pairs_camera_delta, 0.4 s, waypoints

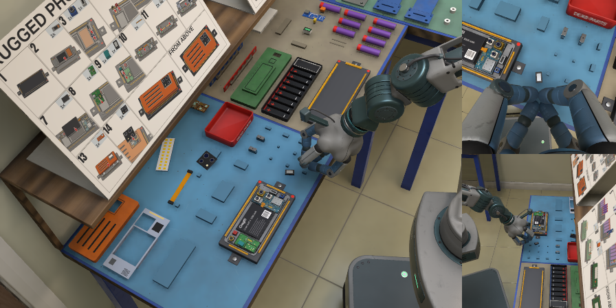R 180 15 1212, -43 46 78, 74 -32 59, 8, tips 0 -14 155, 12 0 154, 0 13 154, -12 0 154. Base. Camera 1061, -8 -58 -81

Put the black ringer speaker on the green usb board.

position x=-1 y=-2 z=+2 rotation rx=-0.2 ry=-1.6 rz=-2.3 grip=+2 thumb thumb_x=+0 thumb_y=-1 thumb_z=+2 index index_x=+3 index_y=+0 index_z=+2 middle middle_x=+0 middle_y=+2 middle_z=+2 ring ring_x=-3 ring_y=+0 ring_z=+2 | base forward=+0 left=+0 turn_left=+0.0
